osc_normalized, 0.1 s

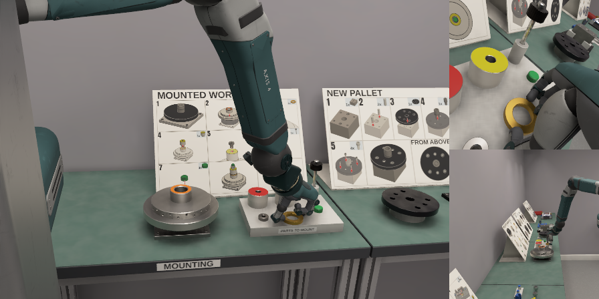R 382 -547 25, 25 4 -97, 17 -99 0, 28, tips 16 17 107, 16 75 107, 6 44 69. Camera -328 -173 483, 90 -26 -35, -27 -96 3

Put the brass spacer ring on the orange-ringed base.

[-0.001, 0.000, 0.004, 0.000, 0.000, 0.000, 0.74, 0.000, 0.008, 0.000, 0.000, -0.012, 0.000, 0.000, 0.006, -0.009]
